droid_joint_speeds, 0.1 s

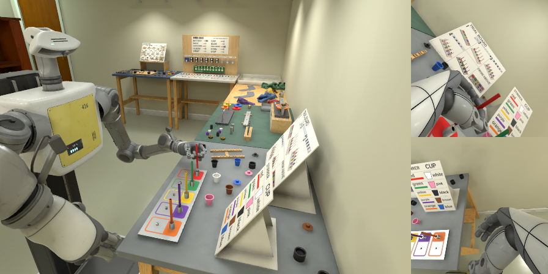R joints 56 108 -60 105 -53 61 -141, 477 -383 221, -27 64 -72, 84 -21 -50, 47, tips 13 19 134, 25 82 136, 7 82 135, -10 43 71. L joints -7 24 1 122 -118 28 -123, 530 164 105, 45 -89 0, -89 -45 0, 0, tips 18 -41 122, 20 -59 124, 7 -48 70, -11 -45 62. Torso joints 634. Base. Camera 760 -677 579, -21 89 -40, 97 23 1

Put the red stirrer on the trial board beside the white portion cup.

[0.00, 0.00, 0.00, 0.00, 0.00, 0.00, 0.00, 0.55, 0.000, 0.000, 0.000, 0.000, 0.000, 0.000, 0.000, 0.000, 0.000, 0.000, 0.000, 0.000, 0.04, -0.17, 0.06, 0.01, -0.23, 0.33, 0.25, 1.00, 0.000, 0.000, 0.000, 0.000, 0.000, 0.000, 0.000, 0.000, 0.000, 0.000, 0.000, 0.000, 0.000, 0.000, 0.000, 0.00]
